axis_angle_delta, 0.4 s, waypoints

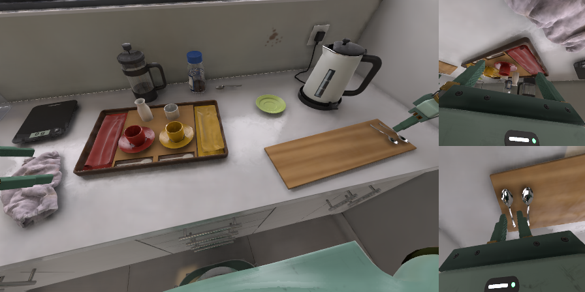R 424 -730 49, 16 2 -99, -13 99 0, 22. L 446 365 131, 42 -49 -77, 76 65 0, 109. Base. Head -12 52. Camera 166 -16 452, 60 -13 -79, -21 -98 0

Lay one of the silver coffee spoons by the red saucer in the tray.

right position: 0.1 0.0 -0.7; rotation: 0.07 0.37 -0.93 0.9; gripper: 1.9
base: 0.0 0.0 0.0
head: -0.1 0.0
